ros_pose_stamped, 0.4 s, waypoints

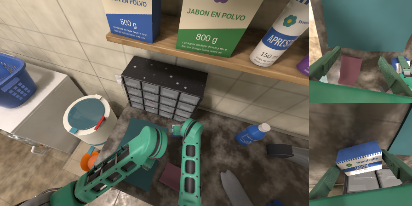R 556 96 23, 26 22 -94, -65 76 0, 104. L 330 117 123, 0 0 -100, 98 18 0, 101. Base. Camera 253 44 750, 41 34 -85, 64 -77 0
right_pose: {position: {x: 0.5564, y: 0.0961, z: 0.0231}, orientation: {x: -0.341, y: 0.924, z: 0.061, w: 0.163}}
right_gripper: {position: 0.1037}
left_pose: {position: {x: 0.3303, y: 0.1173, z: 0.1232}, orientation: {x: 0.640, y: 0.769, z: 0.000, w: 0.000}}
left_gripper: {position: 0.1009}
base: {forward: 0.0000, left: 0.0000, turn_left: 0.000}

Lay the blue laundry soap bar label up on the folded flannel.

right_pose: {position: {x: 0.5565, y: 0.0960, z: 0.0234}, orientation: {x: -0.341, y: 0.924, z: 0.061, w: 0.163}}
right_gripper: {position: 0.0746}
left_pose: {position: {x: 0.3298, y: 0.1169, z: 0.1231}, orientation: {x: 0.639, y: 0.769, z: 0.000, w: 0.002}}
left_gripper: {position: 0.1003}
base: {forward: -0.0001, left: 0.0002, turn_left: 0.000}
